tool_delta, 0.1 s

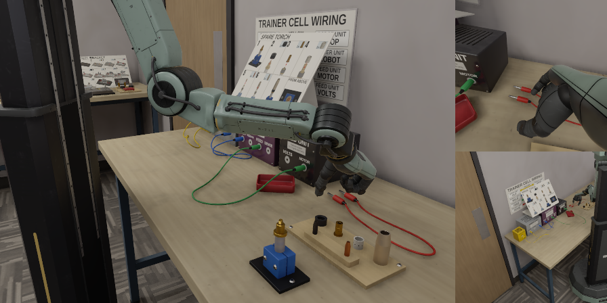R 270 370 800, -17 90 41, 95 4 32, 47, tips 20 11 148, 20 101 149, 8 53 89, -13 48 80. Base. Camera 430, 0 32 95, 100 1 0

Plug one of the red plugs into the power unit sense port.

R501500500499499499500t500500500i500500500m499500500r500500500 B500500500
